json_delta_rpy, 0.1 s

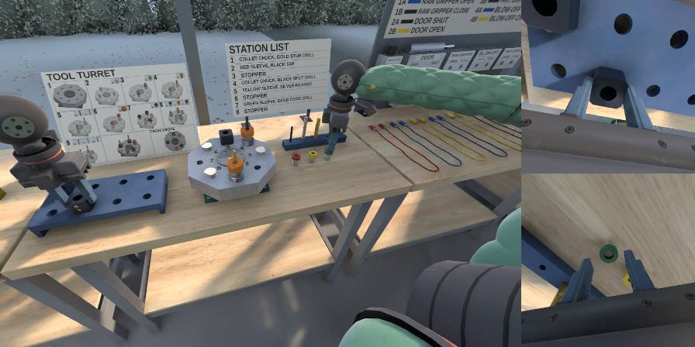R 589 -501 66, 0 0 -100, -80 60 0, 44. L 635 217 70, 0 0 -100, -16 -99 0, 42. Base. Camera 136 -37 456, 69 -31 -65, -41 -91 0

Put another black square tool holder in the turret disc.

{"left": {"position": {"x": 0.6, "y": 0.5, "z": 8.9}, "grip": 0.29}}
